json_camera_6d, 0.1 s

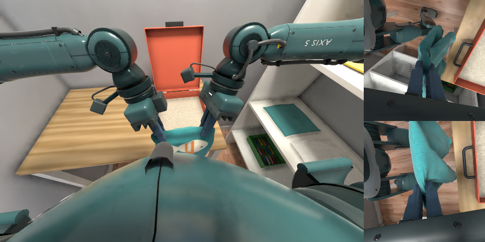R 61 26 338, -25 80 55, -20 -60 78, 8. L -54 38 329, 28 75 60, -5 -61 79, 7. Base. Camera 539, 0 -60 -80
{"right": {"position": [0.061, 0.026, 0.338], "rotation": [-0.948, -0.082, -0.308, -0.200, -0.598, 0.776], "gripper": 0.008}, "left": {"position": [-0.054, 0.038, 0.329], "rotation": [-0.959, 0.253, 0.128, -0.055, -0.609, 0.791], "gripper": 0.007}, "base": [0.000, 0.000, 0.000]}

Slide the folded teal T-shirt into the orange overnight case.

{"right": {"position": [0.070, 0.031, 0.342], "rotation": [-0.949, -0.076, -0.305, -0.206, -0.583, 0.786], "gripper": 0.006}, "left": {"position": [-0.044, 0.042, 0.333], "rotation": [-0.957, 0.256, 0.135, -0.047, -0.596, 0.802], "gripper": 0.005}, "base": [0.000, 0.000, 0.000]}
